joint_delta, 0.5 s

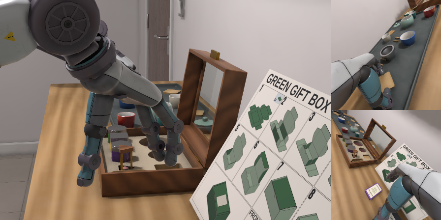R joints 95 88 -48 99 105 -70 -22, 647 -565 165, 0 0 -100, 85 53 0, 119, tips 21 -14 152, 30 130 154, 6 130 155. L joints 122 79 -95 84 111 -53 -36, 739 590 12, 0 0 -100, -83 55 0, 30, tips 24 -23 136, 24 -93 137, 9 -55 82. Torso joints 354. Base. Camera 582 -1235 423, 17 95 -26, 98 -17 1

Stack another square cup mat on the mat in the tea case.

Rt500500500i500500500m500500500 L503501504501497494504485t501493498i501507498m500499497 B500500500
